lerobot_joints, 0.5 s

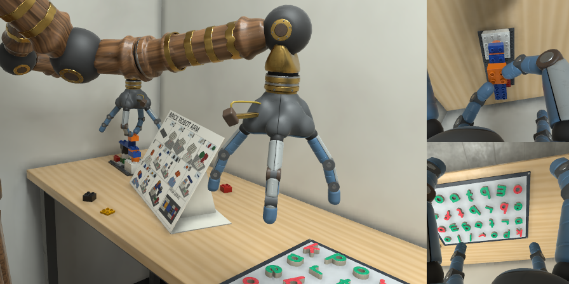R joints -73 50 77 95 -50 -103 -103, 630 26 269, 0 0 -100, 0 100 0, 195, tips 0 -110 179, 109 0 179, 0 109 179, -109 0 179. L joints -33 -45 87 96 45 -92 34, 79 790 146, 0 0 -100, -9 -100 0, 25, tips 0 22 163, 133 0 168, 0 -23 163, -133 0 167. Torso joints 584. Base. Camera 635 -711 540, -16 96 -25, 98 17 5
{"right_j1.pos": -72.7, "right_j2.pos": 50.4, "right_j3.pos": 77.1, "right_j4.pos": 95.1, "right_j5.pos": -50.1, "right_j6.pos": -103.0, "right_j7.pos": -102.9, "right_grip.pos": 100, "right_thumb_x.pos": 0.0, "right_thumb_y.pos": -109.6, "right_thumb_z.pos": 178.9, "right_index_x.pos": 109.4, "right_index_y.pos": 0.0, "right_index_z.pos": 179.0, "right_middle_x.pos": 0.0, "right_middle_y.pos": 109.4, "right_middle_z.pos": 179.0, "right_ring_x.pos": -109.4, "right_ring_y.pos": 0.0, "right_ring_z.pos": 179.0, "left_j1.pos": -32.7, "left_j2.pos": -45.0, "left_j3.pos": 87.0, "left_j4.pos": 96.2, "left_j5.pos": 44.8, "left_j6.pos": -91.9, "left_j7.pos": 33.8, "left_grip.pos": 13, "left_thumb_x.pos": 0.0, "left_thumb_y.pos": 22.2, "left_thumb_z.pos": 162.9, "left_index_x.pos": 132.7, "left_index_y.pos": -0.2, "left_index_z.pos": 167.6, "left_middle_x.pos": -0.3, "left_middle_y.pos": -22.6, "left_middle_z.pos": 163.2, "left_ring_x.pos": -133.4, "left_ring_y.pos": 0.0, "left_ring_z.pos": 167.5, "t1.pos": 584.1, "forward.pos": 0.0, "left.pos": 0.0, "turn_left.pos": 0.0}

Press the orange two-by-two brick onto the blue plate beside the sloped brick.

{"right_j1.pos": -72.7, "right_j2.pos": 50.4, "right_j3.pos": 77.1, "right_j4.pos": 95.1, "right_j5.pos": -50.1, "right_j6.pos": -103.0, "right_j7.pos": -102.9, "right_grip.pos": 100, "right_thumb_x.pos": 0.0, "right_thumb_y.pos": -109.6, "right_thumb_z.pos": 178.9, "right_index_x.pos": 109.4, "right_index_y.pos": 0.0, "right_index_z.pos": 179.0, "right_middle_x.pos": 0.0, "right_middle_y.pos": 109.4, "right_middle_z.pos": 179.0, "right_ring_x.pos": -109.4, "right_ring_y.pos": 0.0, "right_ring_z.pos": 179.0, "left_j1.pos": -33.0, "left_j2.pos": -44.2, "left_j3.pos": 86.4, "left_j4.pos": 94.5, "left_j5.pos": 44.0, "left_j6.pos": -90.5, "left_j7.pos": 33.7, "left_grip.pos": 5, "left_thumb_x.pos": 0.0, "left_thumb_y.pos": 21.2, "left_thumb_z.pos": 162.6, "left_index_x.pos": 132.8, "left_index_y.pos": -0.2, "left_index_z.pos": 167.5, "left_middle_x.pos": -0.2, "left_middle_y.pos": -19.7, "left_middle_z.pos": 161.4, "left_ring_x.pos": -133.3, "left_ring_y.pos": 0.0, "left_ring_z.pos": 167.6, "t1.pos": 584.1, "forward.pos": 0.0, "left.pos": -0.1, "turn_left.pos": 0.0}
